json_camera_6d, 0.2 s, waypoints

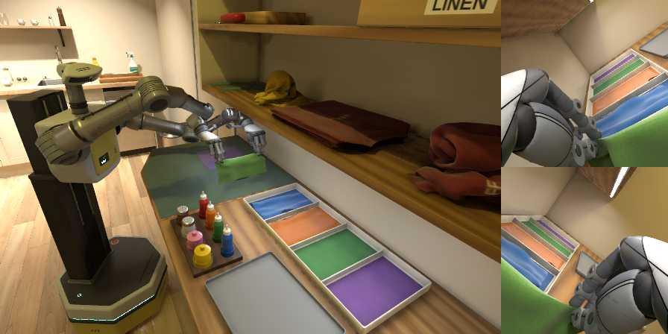R -143 -29 1240, 23 97 8, 51 -5 -86, 0, tips 18 45 134, 25 60 136, 7 58 134, -11 47 60. L 41 -70 1325, 24 97 9, -53 6 85, 0, tips 18 -47 133, 27 -60 137, 6 -51 133, -11 -47 61. Base. Camera 699, 2 -89 -46
{"right": {"position": [-0.143, -0.029, 1.240], "rotation": [0.826, -0.244, 0.508, 0.513, -0.050, -0.857], "gripper": 0.000, "thumb": [0.018, 0.045, 0.134], "index": [0.025, 0.060, 0.136], "middle": [0.007, 0.058, 0.134], "ring": [-0.011, 0.047, 0.060]}, "left": {"position": [0.041, -0.070, 1.325], "rotation": [-0.815, 0.249, -0.523, -0.527, 0.056, 0.848], "gripper": 0.000, "thumb": [0.018, -0.047, 0.133], "index": [0.027, -0.060, 0.137], "middle": [0.006, -0.051, 0.133], "ring": [-0.011, -0.047, 0.061]}, "base": [0.000, 0.000, 0.000]}

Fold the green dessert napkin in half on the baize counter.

{"right": {"position": [-0.130, -0.020, 1.216], "rotation": [0.826, -0.245, 0.508, 0.510, -0.062, -0.858], "gripper": 0.000, "thumb": [0.019, 0.060, 0.129], "index": [0.024, 0.051, 0.132], "middle": [0.006, 0.051, 0.131], "ring": [-0.011, 0.046, 0.060]}, "left": {"position": [0.054, -0.061, 1.304], "rotation": [-0.810, 0.258, -0.526, -0.526, 0.074, 0.847], "gripper": 0.000, "thumb": [0.019, -0.061, 0.128], "index": [0.024, -0.048, 0.132], "middle": [0.006, -0.047, 0.131], "ring": [-0.011, -0.047, 0.061]}, "base": [0.000, 0.000, 0.000]}
